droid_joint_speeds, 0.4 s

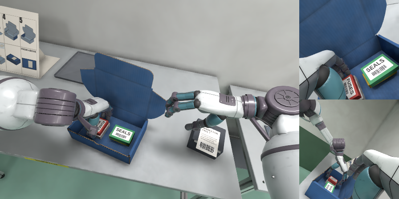R joints 102 47 -63 73 142 -85 -79, 768 -205 210, -12 52 -85, -19 83 53, 66, tips 21 15 153, 30 101 154, 6 101 154. L joints 88 37 -66 119 32 -95 74, 695 63 48, -1 0 -100, -99 -12 1, 74, tips 21 -10 153, 29 -105 154, 5 -105 155. Torso joints 382. Base. Camera 454 -207 599, 63 23 -74, 46 -88 13

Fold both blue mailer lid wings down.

[0.00, 0.00, 0.00, 0.00, 0.00, 0.00, 0.00, 0.44, 0.000, 0.000, 0.000, 0.000, 0.000, 0.000, 0.000, 0.000, 0.000, 0.05, -0.01, 0.05, 0.03, 0.07, -0.08, -0.02, 0.38, 0.000, -0.003, 0.000, 0.000, 0.000, 0.000, 0.002, 0.000, 0.000, 0.000, 0.000, 0.000, 0.000]
